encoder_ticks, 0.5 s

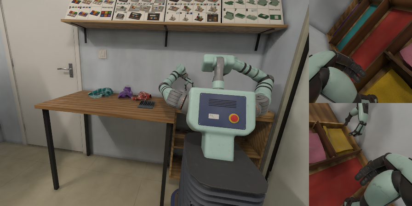R joints 128 62 -47 123 137 -125 116, 460 -64 1001, 0 0 -100, 94 35 0, 33, tips 13 16 105, 18 62 105, 3 62 105. L joints 106 46 -34 65 143 -125 -1, 652 119 920, 0 4 -100, 3 100 4, 34, tips 13 -16 104, 18 -62 105, 4 -62 105. Torso joints 52. Base. Camera -747 248 1158, 96 12 -27, 14 -99 6
3507,2752,1514,3444,3604,622,3366,33,13,16,105,18,62,105,3,62,105,3254,2571,1665,2785,3679,621,2037,34,13,-16,104,18,-62,105,4,-62,105,52,0,0,2048

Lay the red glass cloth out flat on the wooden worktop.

3507,2752,1514,3444,3604,622,3366,33,13,16,105,18,62,105,3,62,105,3305,2620,1630,2808,3748,580,2107,34,13,-15,104,18,-62,105,4,-62,105,52,0,0,2048
